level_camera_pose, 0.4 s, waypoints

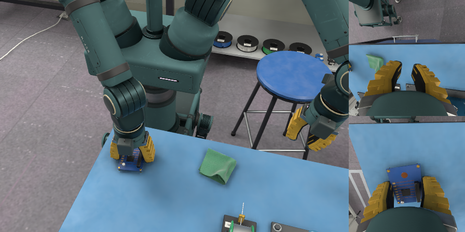R -96 636 464, 0 100 0, 99 0 -11, 55. L 289 531 436, -18 98 9, 87 20 -44, 24. Camera 648, 1 73 68, 100 -1 0
R476659366500600500599500489055 L572633359482598509587520456024

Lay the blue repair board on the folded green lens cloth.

R481648365500600500599500489049 L572633359482598509587520456022
